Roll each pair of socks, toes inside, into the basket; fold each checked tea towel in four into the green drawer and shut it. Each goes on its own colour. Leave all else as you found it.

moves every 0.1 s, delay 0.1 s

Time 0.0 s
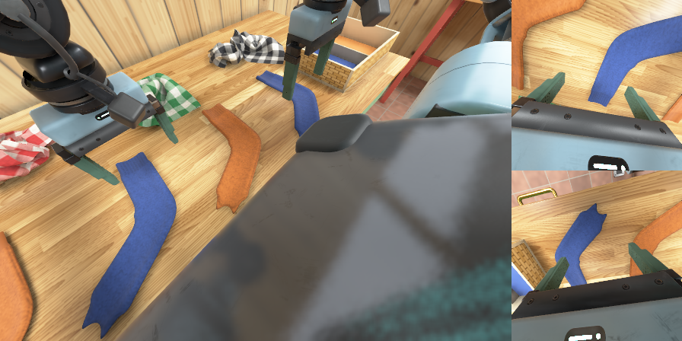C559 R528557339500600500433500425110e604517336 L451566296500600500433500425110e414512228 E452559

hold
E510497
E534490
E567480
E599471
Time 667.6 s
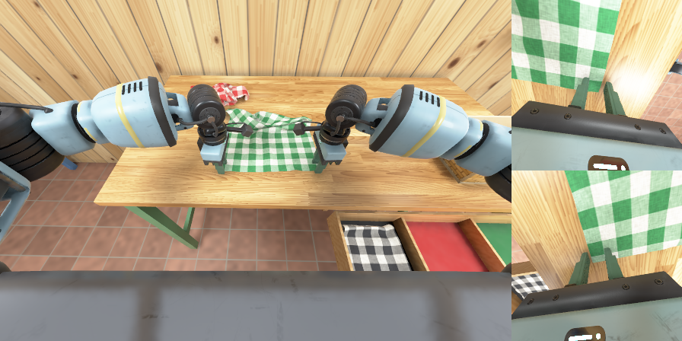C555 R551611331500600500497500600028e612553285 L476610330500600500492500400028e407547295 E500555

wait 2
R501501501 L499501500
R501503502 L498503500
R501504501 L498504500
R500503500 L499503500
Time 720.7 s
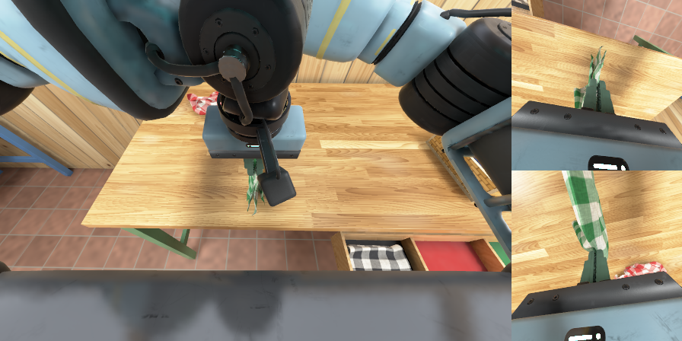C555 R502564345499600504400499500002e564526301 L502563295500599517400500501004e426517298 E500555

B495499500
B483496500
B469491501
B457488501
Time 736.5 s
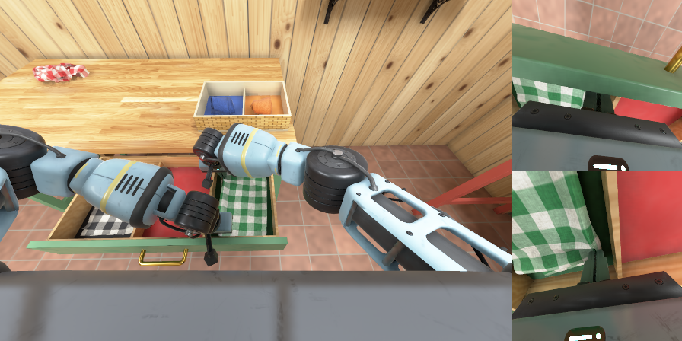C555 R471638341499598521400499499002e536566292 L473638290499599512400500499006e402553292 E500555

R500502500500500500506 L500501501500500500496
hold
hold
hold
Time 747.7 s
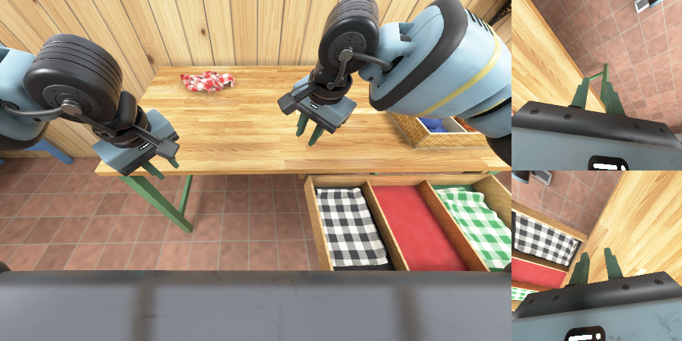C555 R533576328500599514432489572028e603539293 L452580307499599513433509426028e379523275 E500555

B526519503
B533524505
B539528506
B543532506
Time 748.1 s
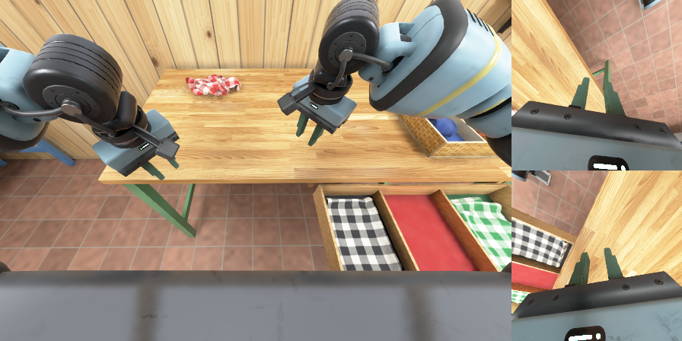C555 R533576328499599514432489572028e603539293 L452580307499599513433509426028e379523274 E500555

B546534506
B549536507
B549536507
B548535506
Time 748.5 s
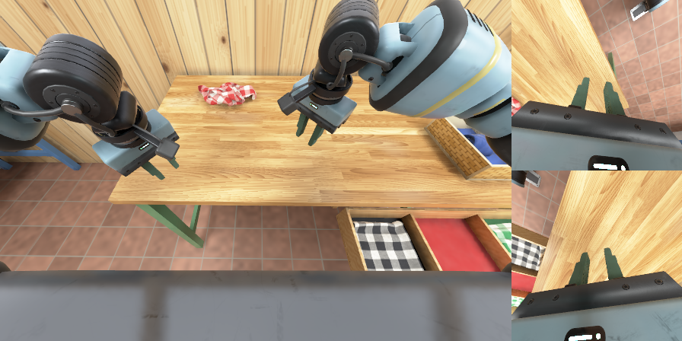C555 R533576328500599514432489572028e603539293 L452580307499599513433509426028e379523274 E500555

B545533506
B541530506
B536526505
B529521504
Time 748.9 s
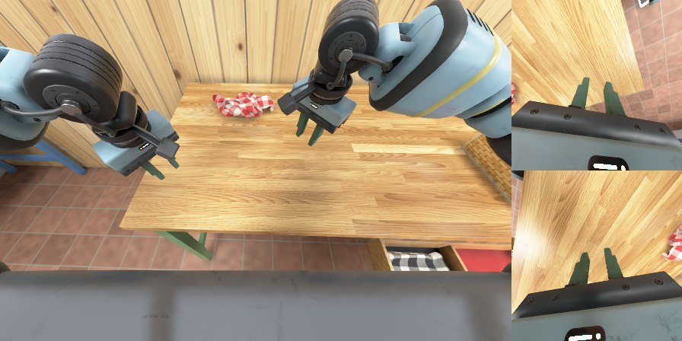C555 R533576328500599514432490572028e603539292 L452580307500599513433509426028e380523274 E500555

B522516503
B514510502
B506504501
hold
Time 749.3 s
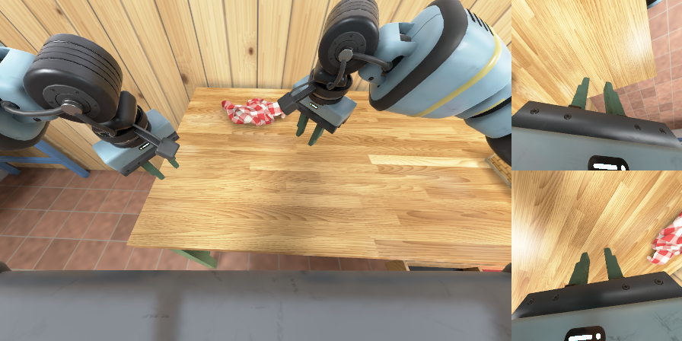C555 R533576328500599514432490572028e603539292 L452580307500599513433509426028e380523274 E500555

hold
R500501512502504501500 L504500518502496499500
R499504526503508502500 L506501538504492498500
R499505530503510502500 L507500545504491498500
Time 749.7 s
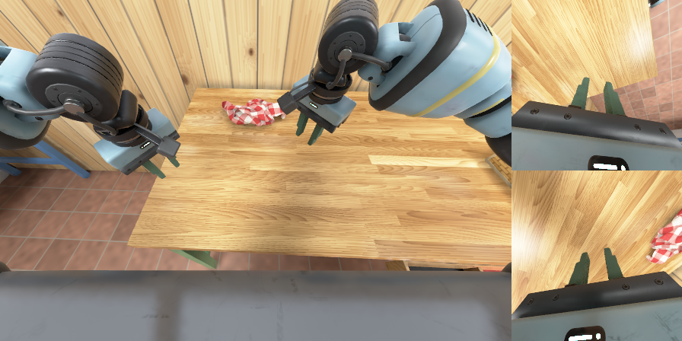C555 R533576330499599515434488574028e602539293 L453580310500599514435511425028e380523276 E500555

R499504528503510502500 L507499544505491498500e516499514
R499503527504510502500 L508500541505491498500e515499513
R499503528504510502500 L508501540505491498500e517501514
R499502528504510502500 L508500542505491498500e518502514
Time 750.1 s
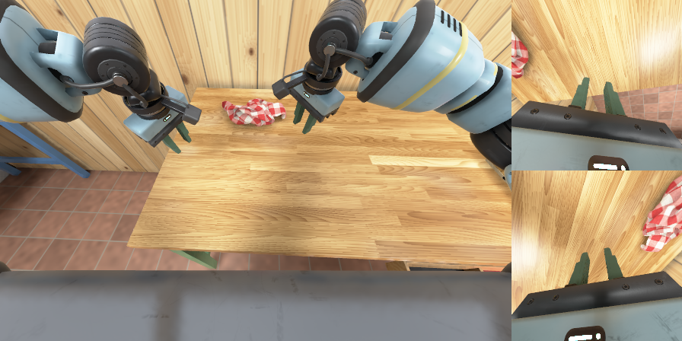C555 R533578343499598520446483582028e599540295 L456580328500598520446517418028e387523282 E500555

R499501527504510502500 L507498545505491497500e519501514
R499501527504509502500 L507498544505491497500
R499503528504509502500 L507499544506491498500
R499506528504509502500 L508502544506492498500
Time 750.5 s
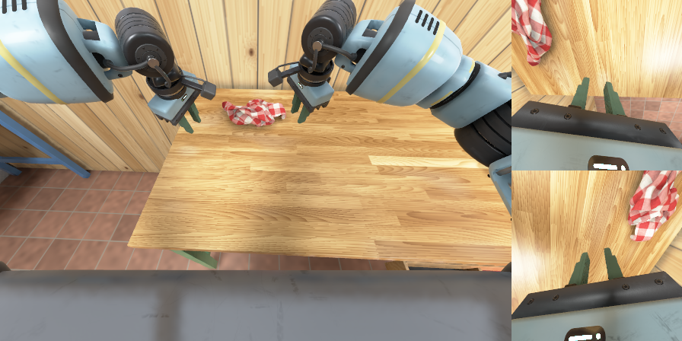C555 R532579355499597525459477588028e594540297 L459580347501596527458525413028e396525288 E500555

R499505530505509502500 L509501544507493497500
R498507530505508503500 L511503542508493497500
R498508530505507503500 L512505542508493497500
R498508531505506502500 L512506543508493496500
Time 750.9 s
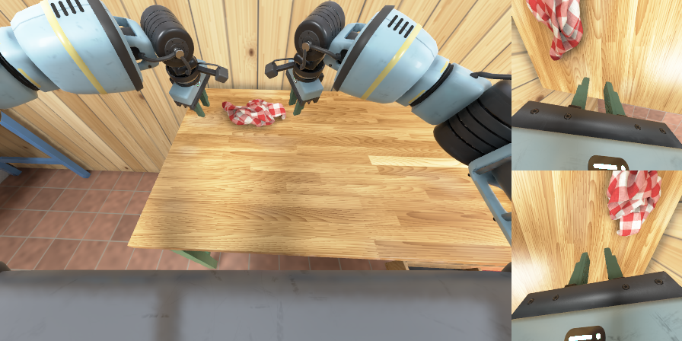C555 R532582368500595531472470591028e587541299 L463581366501593536470534411028e406527294 E500555

R497508531505506502500 L512507543508493496500
R496509532505507503500 L512506543508493497500
R497510532505507503500 L512505542508494497500
R497510531505507503500 L512504542509494497500
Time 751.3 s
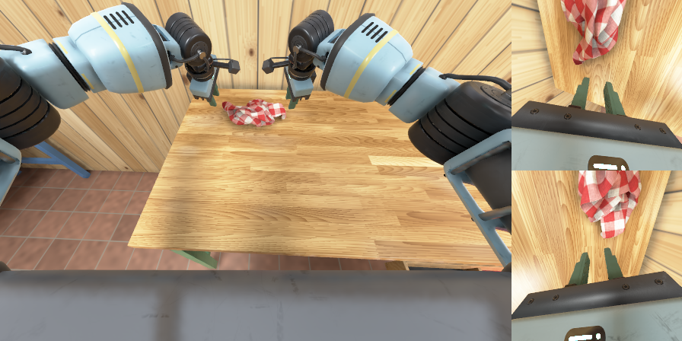C555 R531586381500593537483464592028e578543301 L468584385501589545481545413028e420532299 E500555

R497508528505506502500 L511504538508494497500
R498504518503504501500 L507502523505496498500
L502500508
hold
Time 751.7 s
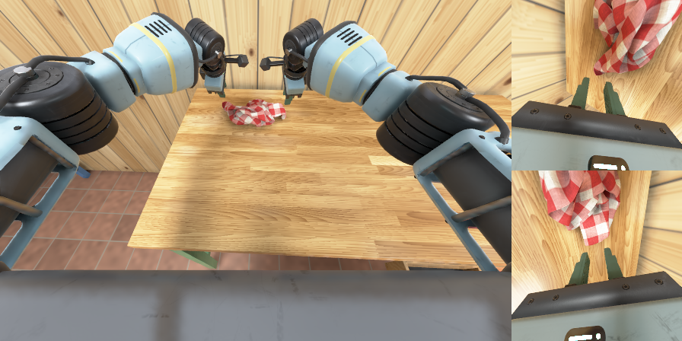C555 R530589392501591542492458591028e566543301 L472585399500584554490553416028e436537301 E500555

L500500500
hold
hold
hold
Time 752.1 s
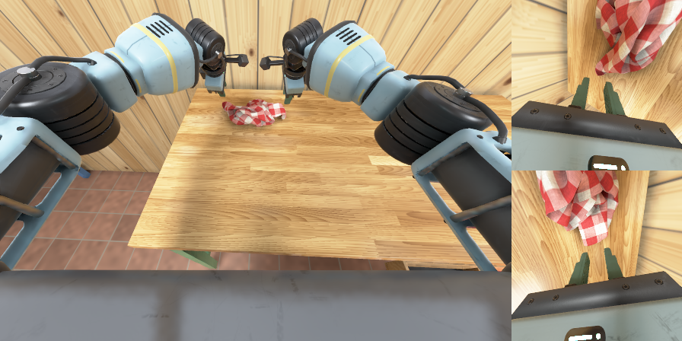C555 R530589393501591542492458590028e566543302 L472585400500584554490554417028e436537302 E500555

R499500500 L500500500
L499500501
hold
hold
hold
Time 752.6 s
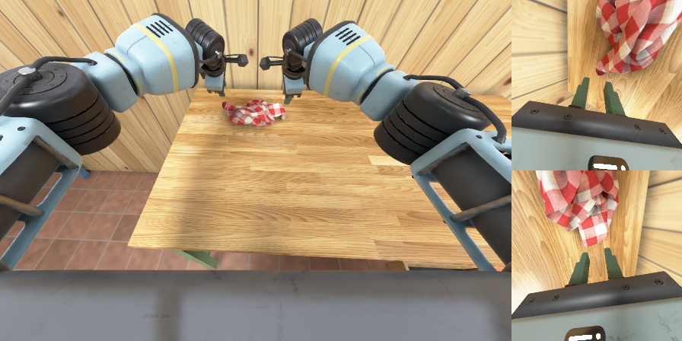C555 R529589393501591542492458590028e565543302 L472585400500584554490554417028e436537302 E500555

R500501498501494497500
R501502496502488494500
R503503496502486493500
R503502496502485493500
